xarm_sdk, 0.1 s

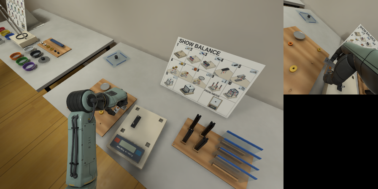R 454 437 94, 5 -1 -100, 93 36 5, 35, tips 19 18 149, 20 90 150, 8 54 76, -13 52 67. Base. Camera 347 68 661, 34 50 -79, 80 -60 -3
arm.set_servo_cartesian([454.2, 436.5, 94.4, 177.3, 1.6, 111.1])
arm.set_gripper_position(257)
arm.move_thumb(19.2, 18.3, 148.6)
arm.move_index(19.8, 90.1, 150.0)
arm.move_middle(8.1, 54.4, 76.0)
arm.move_ring(-13.5, 52.1, 67.3)
base.move(0.0, 0.0, 0.0)

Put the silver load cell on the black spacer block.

arm.set_servo_cartesian([456.7, 428.4, 94.2, 177.5, 2.0, 117.6])
arm.set_gripper_position(146)
arm.move_thumb(19.5, 26.6, 147.9)
arm.move_index(20.6, 82.5, 149.1)
arm.move_middle(8.1, 54.5, 76.0)
arm.move_ring(-13.5, 52.2, 67.3)
